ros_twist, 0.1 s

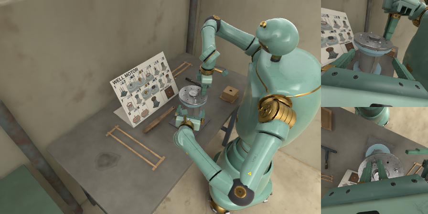R 363 8 238, 0 0 -100, -14 99 0, 17. L 407 119 199, -3 -99 -14, -100 3 0, 108. Base. Camera 374 871 952, 18 -69 -70, -97 -24 -1

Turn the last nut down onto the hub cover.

right_twist: {linear: {x: 0.000, y: 0.000, z: 0.000}, angular: {x: 0.00, y: 0.00, z: 0.00}}
right_gripper: {position: 0.013}
left_twist: {linear: {x: 0.000, y: 0.000, z: 0.000}, angular: {x: 0.00, y: 0.00, z: 0.00}}
left_gripper: {position: 0.108}
cmd_vel: {linear: {x: 0.000, y: 0.000}, angular: {z: 0.00}}
